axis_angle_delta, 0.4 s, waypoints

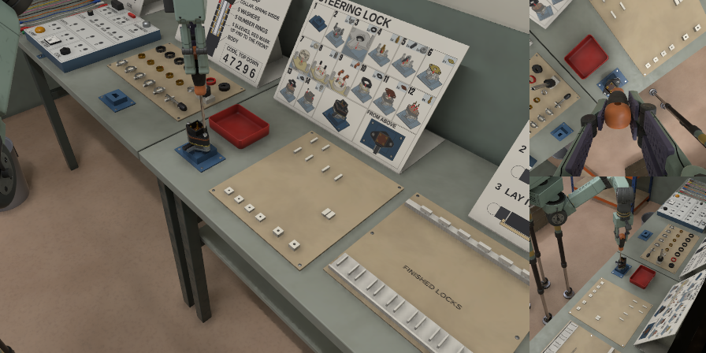R 663 -50 256, 0 0 -100, -71 -70 0, 31. Base. Camera 154 -678 682, 55 49 -68, 66 -75 0

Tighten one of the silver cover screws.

position: -0.1 0.1 0.0; rotation: 0.00 0.00 1.00 53.8; gripper: 2.2
base: 0.0 0.0 0.0
